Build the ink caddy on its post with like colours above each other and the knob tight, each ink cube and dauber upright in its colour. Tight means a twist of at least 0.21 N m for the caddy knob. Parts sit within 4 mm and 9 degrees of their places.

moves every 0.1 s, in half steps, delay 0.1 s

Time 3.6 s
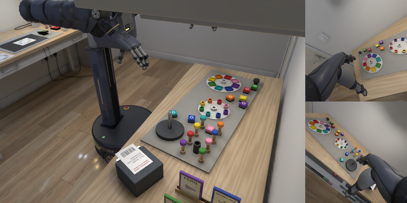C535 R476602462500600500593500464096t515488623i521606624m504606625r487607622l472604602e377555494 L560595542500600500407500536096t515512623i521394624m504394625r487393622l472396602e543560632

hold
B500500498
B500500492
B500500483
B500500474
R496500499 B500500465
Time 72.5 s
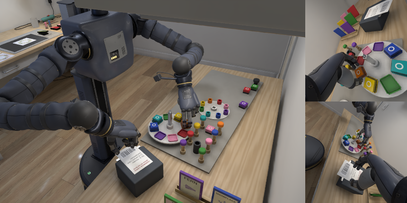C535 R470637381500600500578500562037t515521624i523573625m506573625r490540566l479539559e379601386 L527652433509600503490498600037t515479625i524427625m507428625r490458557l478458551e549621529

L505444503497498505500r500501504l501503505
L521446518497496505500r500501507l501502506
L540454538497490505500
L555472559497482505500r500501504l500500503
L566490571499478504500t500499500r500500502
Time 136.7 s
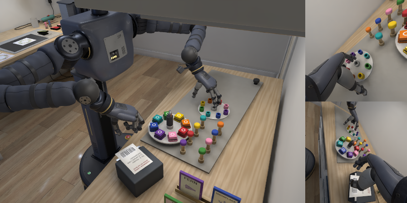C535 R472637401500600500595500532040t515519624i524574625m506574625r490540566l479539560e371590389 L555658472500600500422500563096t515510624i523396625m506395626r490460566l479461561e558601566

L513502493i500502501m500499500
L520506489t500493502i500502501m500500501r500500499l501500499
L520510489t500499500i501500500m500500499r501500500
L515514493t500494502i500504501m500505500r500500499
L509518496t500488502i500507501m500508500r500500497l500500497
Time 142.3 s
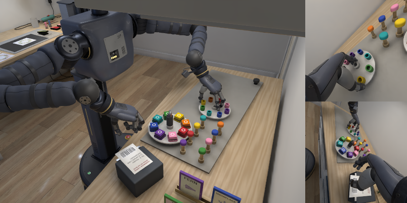C535 R472637401500600500595500532040t515519624i524574625m506574625r490540566l479539560e371590389 L560661469500600500423500563075t515497625i524405627m506410625r490457556l478458551e558603564

L498498500500510500500
L500498498500512500500
L500496498498516500500
L498496500498520500500e501486512
L496496501500522498500
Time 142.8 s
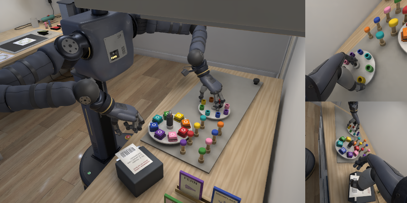C535 R472637401500600500595500532040t515519624i524574625m506574625r490540566l479539560e371591389 L559660469500600500431500572075t515497625i524405627m506410625r490457556l478458551e558601566

L496496501500524498500
L496496501500528500500
L498496500500530500500
L498496500498530500500t501481500i498504501
L498496500498530500500
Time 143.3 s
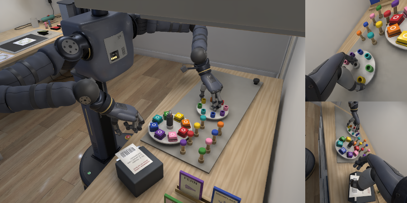C535 R472637401500600500595500532040t515519624i524574625m506574625r490540566l479539560e371591389 L558660469501600500451500587075t515497625i524405627m506410625r490457556l478458551e557599570

L498494500500532500500
L498494500500532500500
L496496501498530500500
L496496499498530500500
L496496499498532500500e502486498
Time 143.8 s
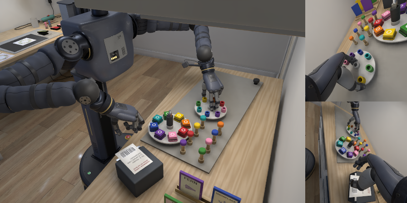C535 R472637401500600500595500532040t515519624i524574625m506574625r490540566l479539560e371591389 L558659469500600499477501597074t516497625i523405627m506410625r490457556l478458551e557597572

L498496498500532500500
L498496500500532500500
L496496501500532500500
L496494501498530500500
L496494501498530500500
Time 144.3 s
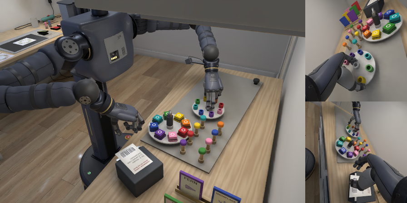C535 R472637401500600500595500532040t515519624i524574625m506574625r490540566l479539560e371591389 L557658469500600499507501600074t516497625i523405627m506410625r490457556l478458551e558596571

L496494501500532500500t499481499
L496494499500532500500
L498494498500532500500
L496498501500530500500
L496498501498530500500
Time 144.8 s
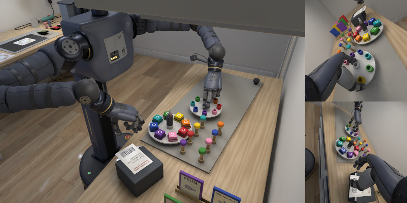C535 R472637401500600500595500532040t515519624i524574625m506574625r490540566l479539560e371591389 L556656468499600498535502594074t515497624i523405627m506410625r490457556l478458551e558598568

L496496501498528500500e503500485
L498494500500526500500
L498496500500524500500
L498498498500520500500
L498496498500516500500
